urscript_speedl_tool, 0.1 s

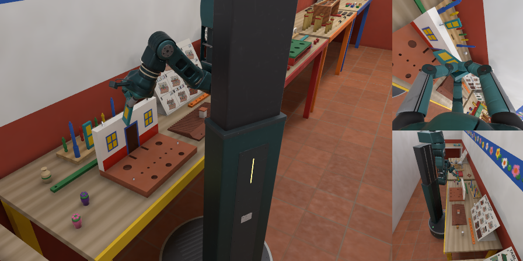R -219 467 964, -49 68 55, 17 -55 82, 4, tips 0 -7 149, 6 4 150, -15 9 153. Base. Camera 774, 0 53 85, 100 0 0

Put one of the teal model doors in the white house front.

speedl(in_tool([-0.071, -0.060, 0.073, 0.21, 0.15, -0.60]), a=5)
rq_move(249)
set_thumb([0.000, 0.000, 0.000])
set_index([0.000, 0.000, 0.000])
set_middle([0.000, 0.000, 0.000])
set_base([0.000, 0.000, 0.00])
